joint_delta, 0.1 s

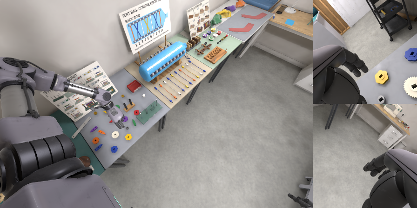R joints -8 59 125 41 -69 32, 455 -425 311, 0 0 -100, 100 0 0, 96, tips 15 -12 123, 26 105 124, 5 106 125, -16 106 122, -40 102 103. L joints -52 90 114 120 -38 -104, 207 416 140, 0 0 -100, 8 100 0, 77, tips 15 -1 125, 25 -91 126, 5 -93 126, -11 -40 66, -27 -38 59. Torso joints 785. Base. Head 45 62. Camera 205 45 899, 33 33 -88, 71 -71 0

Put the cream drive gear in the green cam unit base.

R500500500500501500500 L480438502424479489500t500497500i500500500m500503500r500500499l500500501 B500500500 E501499
